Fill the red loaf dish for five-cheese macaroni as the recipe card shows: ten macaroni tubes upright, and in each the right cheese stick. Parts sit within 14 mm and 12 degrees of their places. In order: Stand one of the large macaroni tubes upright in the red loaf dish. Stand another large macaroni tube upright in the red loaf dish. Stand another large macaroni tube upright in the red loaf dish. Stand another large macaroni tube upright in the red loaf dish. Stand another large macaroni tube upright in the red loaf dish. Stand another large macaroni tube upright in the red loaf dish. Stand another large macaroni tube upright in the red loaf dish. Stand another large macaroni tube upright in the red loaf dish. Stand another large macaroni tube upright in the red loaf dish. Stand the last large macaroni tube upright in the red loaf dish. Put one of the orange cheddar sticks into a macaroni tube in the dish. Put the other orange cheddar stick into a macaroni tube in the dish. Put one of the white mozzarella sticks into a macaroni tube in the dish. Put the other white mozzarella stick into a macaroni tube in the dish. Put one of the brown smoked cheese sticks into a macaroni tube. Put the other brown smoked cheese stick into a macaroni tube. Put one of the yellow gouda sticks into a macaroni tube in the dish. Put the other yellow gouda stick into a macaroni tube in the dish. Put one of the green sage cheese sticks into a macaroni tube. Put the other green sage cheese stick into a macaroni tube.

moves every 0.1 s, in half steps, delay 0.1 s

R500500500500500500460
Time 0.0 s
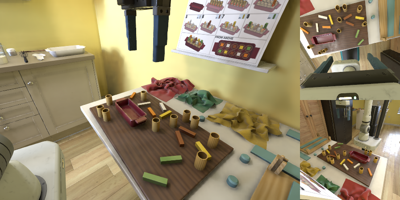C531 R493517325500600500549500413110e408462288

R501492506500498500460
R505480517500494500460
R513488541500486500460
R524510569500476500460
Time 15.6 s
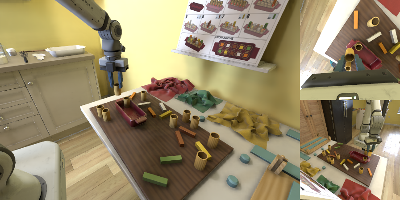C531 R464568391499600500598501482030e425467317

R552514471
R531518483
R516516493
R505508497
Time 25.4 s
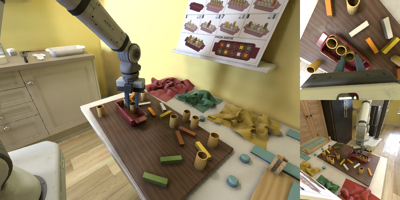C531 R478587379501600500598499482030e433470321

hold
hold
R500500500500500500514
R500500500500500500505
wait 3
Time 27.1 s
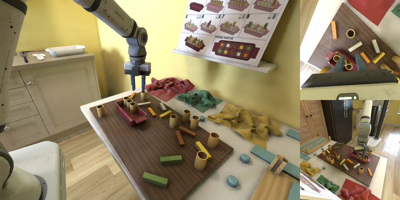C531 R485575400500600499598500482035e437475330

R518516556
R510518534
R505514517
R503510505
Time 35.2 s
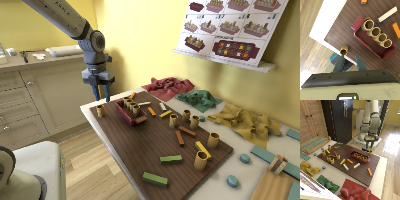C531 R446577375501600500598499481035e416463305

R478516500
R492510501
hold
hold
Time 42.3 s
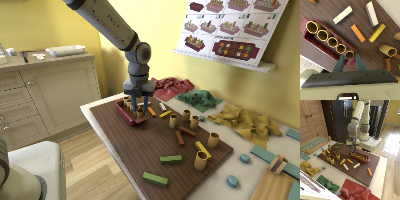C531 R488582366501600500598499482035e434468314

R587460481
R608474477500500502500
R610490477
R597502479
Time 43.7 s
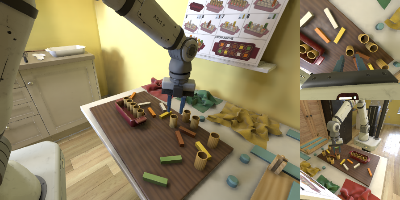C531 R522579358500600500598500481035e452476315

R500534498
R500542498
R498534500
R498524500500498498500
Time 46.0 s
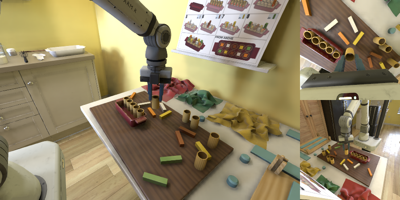C531 R500570369501600500598499482030e437469314

R380492558
R391500554
R404506548
R422512539
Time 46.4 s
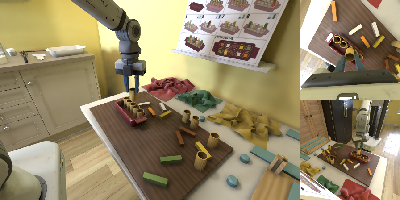C531 R476568380501600500598499482030e427467314

R440514530
R462514520
R480514511500500502500
R493508505
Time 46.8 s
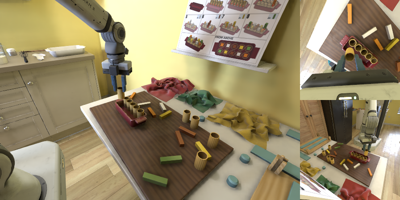C531 R463571387500600500598500482030e423467315

hold
R500500500
hold
hold
hold
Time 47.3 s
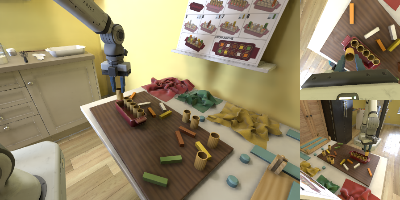C531 R462572387500600500598500482030e424467316

R500506500
R500512500
R500522500
R500530500
R500538502
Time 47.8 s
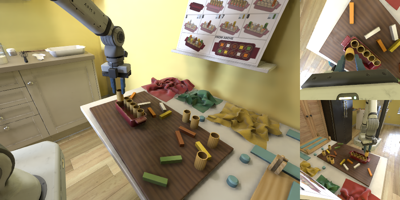C531 R463574387500600500598500482030e424467317

R499542504
R497542504
R497536504
R498524502
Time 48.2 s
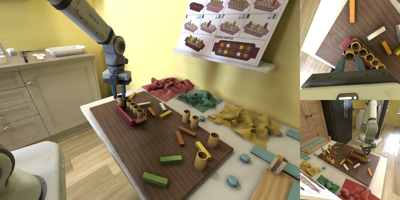C531 R462583388500600500598500482030e426469322

R500516500
R500508500
R500504500
hold
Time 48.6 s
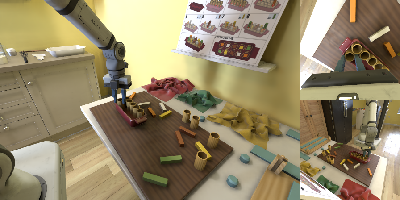C531 R462586388500600500598500482030e427470324

hold
R500500500500500500515
R500500500500500500505
hold
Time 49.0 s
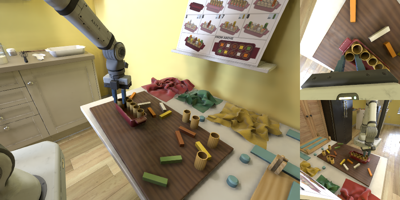C531 R462587388500600500598500482034e427470324

hold
hold
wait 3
R500484498
R505468497
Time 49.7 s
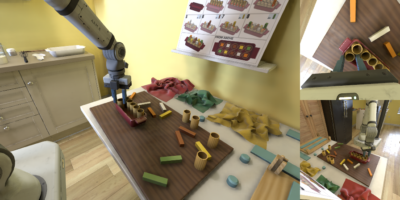C531 R462587388500600500598500482035e427470323

R526458490
R555460486
R590466475
R614474468
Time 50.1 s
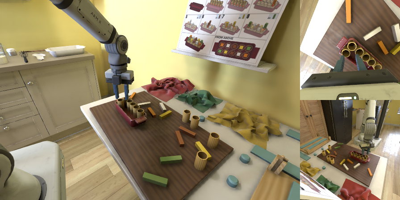C531 R467580387500600500598500482035e427469320

R626482464
R628488464
R629492462
R629496462
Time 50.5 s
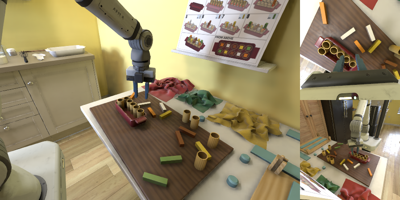C531 R495575379499600500598501482035e440472320

R628500464
R624504465498502498500
R614506468
R599508471
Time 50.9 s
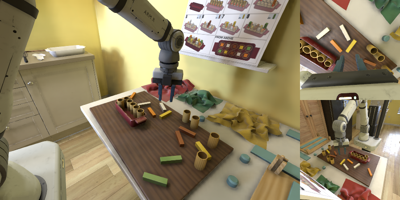C531 R517575372499600500598501481035e450477321

R577512477
R560514482
R539514489500500498500
R521512494
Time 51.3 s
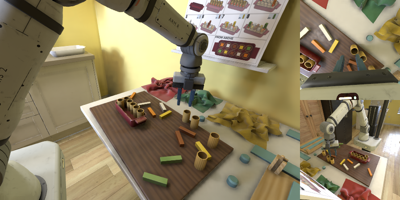C531 R535578367500600500598500481035e462484322

hold
R502502500
hold
hold
hold
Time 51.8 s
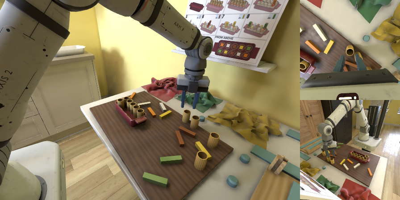C531 R537579367500600500598500481035e463485322

R502516502500498500509
R504534503
R502544502
R500536500
R500524500
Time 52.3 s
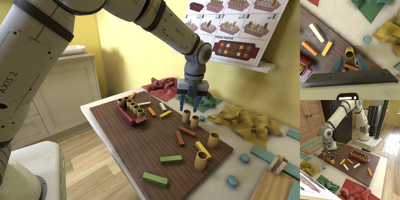C531 R537585367500600500598500482044e465487323

R500516500
hold
hold
hold
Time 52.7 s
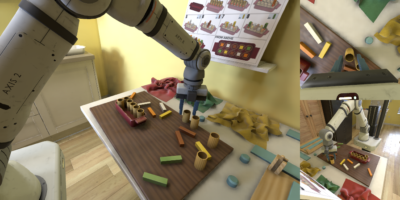C531 R537588367500600500598500482044e466488324

R500500500500500500483
hold
hold
hold
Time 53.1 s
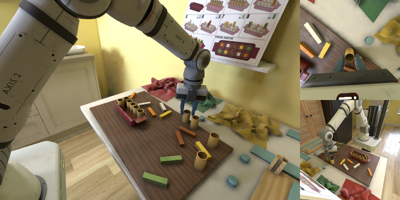C531 R537588367500600500598500482031e466488324

hold
hold
R500500500500500500495
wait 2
R498478500
R490456500
R462434505
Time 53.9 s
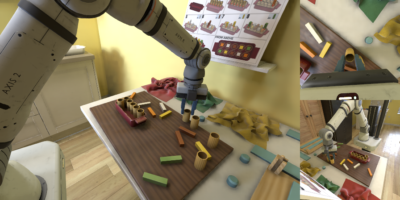C531 R537584367500600500598500482030e464486323

R428428514
R397434520
R376448524
R365464527
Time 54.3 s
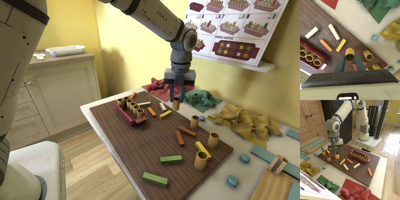C531 R522573370501600500598499482030e454478320

R361476528502500502500
R359486527
R361492528
R371500526
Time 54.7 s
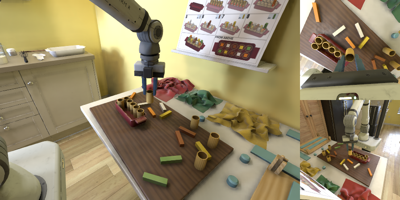C531 R494568376501600500598499482030e436470316

R386504522
R407510518
R426514515500502502500
R454516510
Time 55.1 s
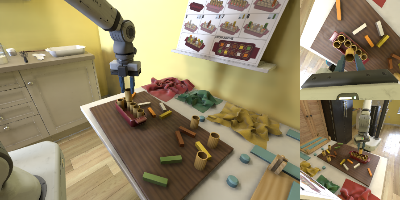C531 R472569380501600500598499482030e425466312

R474514508
R489508502
hold
hold
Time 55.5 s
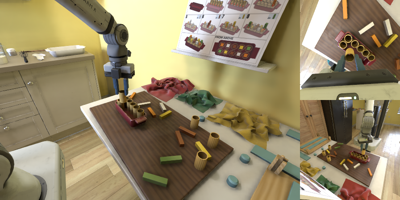C531 R467572381500600500598500481030e424466313

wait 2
R500506502500498500500
R500514502
R500524502
R500530500
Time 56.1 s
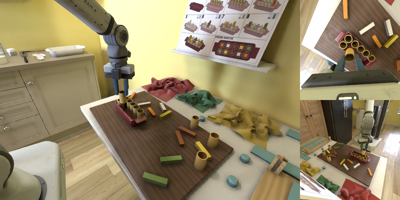C531 R467573381500600500598500482030e424466313

R500538500
R498542502
R497542504
R497536504
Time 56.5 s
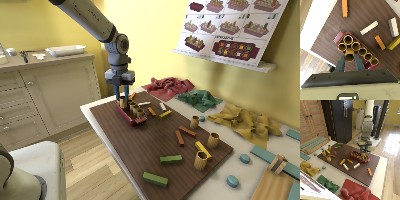C531 R467580381500600500598500482030e426467317

R498526502
R500516500
R500508500
hold
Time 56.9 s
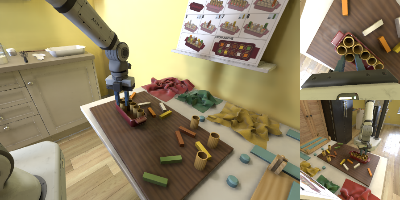C531 R467586382500600500598500482030e428469320

hold
hold
R500500500500500500514
R500500500500500500505
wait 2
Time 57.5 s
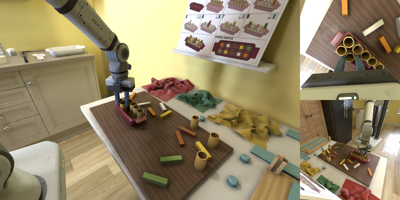C531 R467587382500600500598500482034e428469320

hold
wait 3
R500484500
R506468499
R530458491
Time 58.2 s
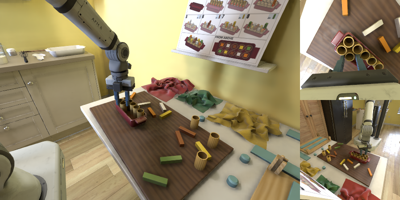C531 R467585382500600500598500482035e428469320

R558460480
R593468468
R617474460
R629484458
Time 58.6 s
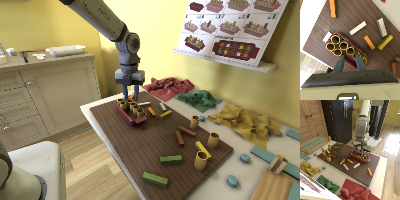C531 R484577376500600501598501482035e432468316

R630490456
R630494456
R632496457
R632500457
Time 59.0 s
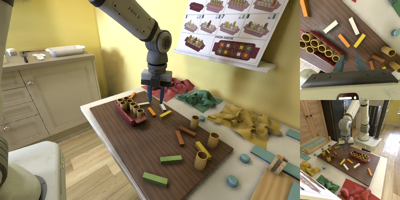C531 R510575367499600500598501482035e445473317

R627504458
R617506462
R601510467
R582512474
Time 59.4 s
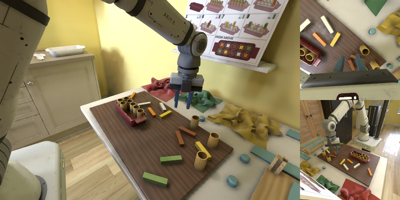C531 R534576360499600500598501482035e459481317

R563514479
R541514487
R522512492
R509508497
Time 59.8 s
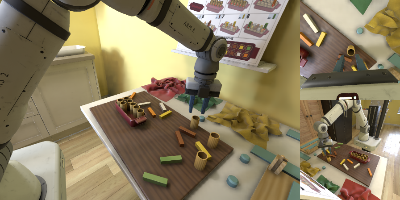C531 R543579357499600500598501482035e465485317

R502502498
hold
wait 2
R500516500500502498509
R500532500
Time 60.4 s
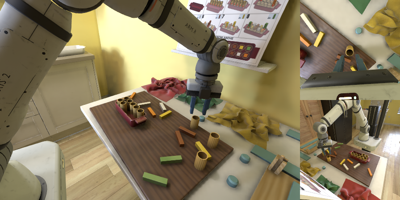C531 R544579356500600500598500482035e466485318

R500540500
R500536500
R500524500
R500516500
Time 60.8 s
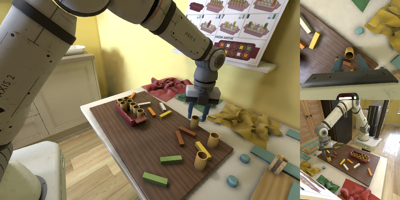C531 R544587356500600500598500481044e468487319

hold
R498502500498500500500
hold
hold
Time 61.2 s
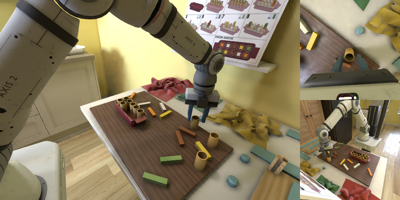C531 R544588356501600500598499481044e468488319

R500500500
R500500500500500500483
hold
hold
hold
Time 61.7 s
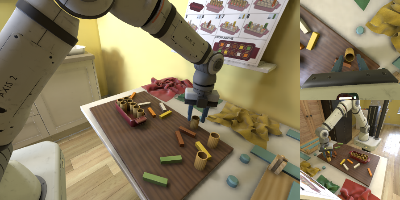C531 R544588356501600499598499481037e468488319

hold
hold
R500500500500500500495
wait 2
R500482500
R496464501
R473442505
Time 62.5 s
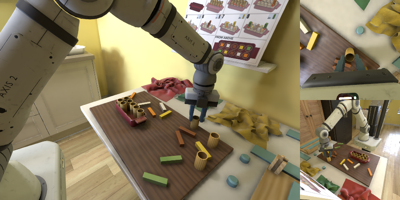C531 R544587356500600499598499481030e468488319

R445432512
R413434521
R394446526
R381462529502498502500
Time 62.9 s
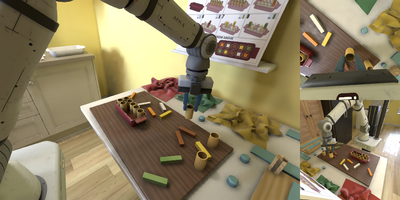C531 R534575359501600500598499481030e458480317

R377472529
R375482530
R373488530
R375494530
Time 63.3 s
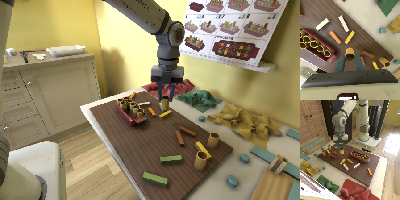C531 R510569365501600500598499482030e441471313

R379498529
R390502527
R404506523
R425510519
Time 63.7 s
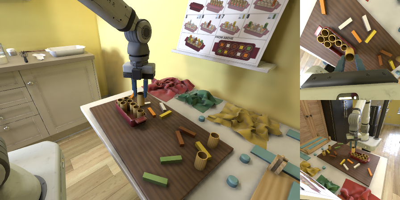C531 R485568371501600500598499482030e428466310

R442514516
R462514509
R479512506500500502500
hold
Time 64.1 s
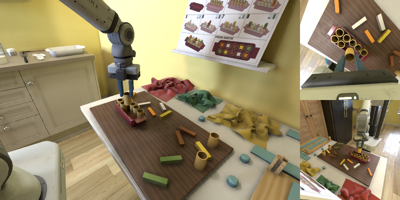C531 R473571374501600500598499482030e424465309

hold
R500500500
hold
hold
R500508500
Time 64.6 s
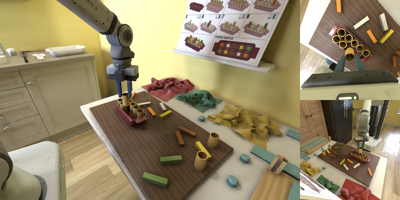C531 R472571374500600500598500482030e424465309

R502516502
R502524502
R500530502
R498538502
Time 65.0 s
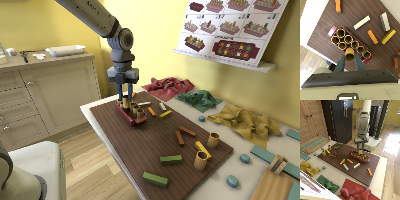C531 R472576374500600500598500482030e425466312

R498544502
R499542504
R499534504
R498524502
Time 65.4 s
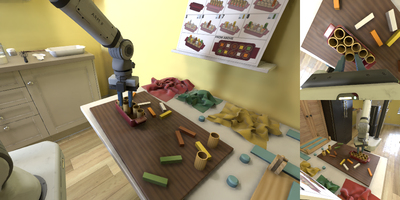C531 R472583375500600500598500482030e428467315

R498516500
R500508500
R500504500
hold
